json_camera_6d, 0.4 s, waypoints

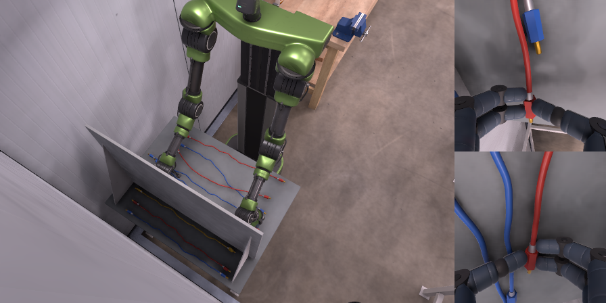R -350 134 1979, -27 42 87, -50 70 -50, 8, tips 0 -12 127, 12 15 130, -12 12 130. L 150 407 1808, 9 66 74, 68 -58 44, 5, tips 0 10 126, 12 -12 130, -12 -11 131. Base. Camera 2692, -3 -42 -91
{"right": {"position": [-0.350, 0.134, 1.979], "rotation": [0.821, 0.571, -0.021, -0.503, 0.705, -0.500], "gripper": 0.008, "thumb": [0.000, -0.012, 0.127], "index": [0.012, 0.015, 0.130], "middle": [-0.012, 0.012, 0.130]}, "left": {"position": [0.150, 0.407, 1.808], "rotation": [-0.724, -0.466, 0.509, 0.684, -0.584, 0.437], "gripper": 0.005, "thumb": [0.000, 0.010, 0.126], "index": [0.012, -0.012, 0.130], "middle": [-0.012, -0.011, 0.131]}, "base": [0.000, 0.000, 0.000]}

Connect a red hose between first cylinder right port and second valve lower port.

{"right": {"position": [-0.351, 0.129, 1.966], "rotation": [0.820, 0.572, -0.020, -0.503, 0.703, -0.503], "gripper": 0.005, "thumb": [0.000, -0.010, 0.127], "index": [0.012, 0.013, 0.129], "middle": [-0.012, 0.010, 0.129]}, "left": {"position": [0.149, 0.408, 1.808], "rotation": [-0.723, -0.465, 0.510, 0.684, -0.583, 0.438], "gripper": 0.000, "thumb": [0.000, -0.002, 0.118], "index": [0.012, 0.000, 0.123], "middle": [-0.012, 0.002, 0.123]}, "base": [0.000, 0.000, 0.000]}
